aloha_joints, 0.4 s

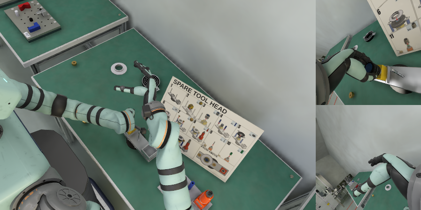R joints 43 56 -16 129 -93 36 -112, 377 -57 518, -31 95 -2, 95 31 9, 81, tips 13 -10 103, 18 89 104, 3 90 105. L joints 40 -2 -48 88 58 -159 163, 432 -2 109, 0 1 -100, -72 -70 -1, 28, tips 13 -19 104, 20 -59 106, 5 -59 105. Torso joints 327. Base. Camera 92 -428 1080, 42 36 -83, 75 -66 10
[0.699, -0.029, -0.834, 1.534, 1.018, -2.779, 2.837, 0.34, 0.013, -0.019, 0.104, 0.020, -0.059, 0.106, 0.005, -0.059, 0.105, 0.746, 0.984, -0.286, 2.253, -1.622, 0.628, -1.959, 1.00, 0.013, -0.010, 0.103, 0.018, 0.089, 0.104, 0.003, 0.090, 0.105, 0.327, 0.000, 0.000, 0.000]

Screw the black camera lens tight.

[0.882, 0.325, -1.131, 1.777, 0.970, -2.131, 2.256, 0.16, 0.013, -0.031, 0.102, 0.019, -0.054, 0.105, 0.005, -0.054, 0.104, 0.747, 0.983, -0.287, 2.252, -1.622, 0.628, -1.960, 1.00, 0.013, -0.010, 0.103, 0.018, 0.089, 0.104, 0.003, 0.090, 0.105, 0.327, 0.000, 0.000, 0.000]
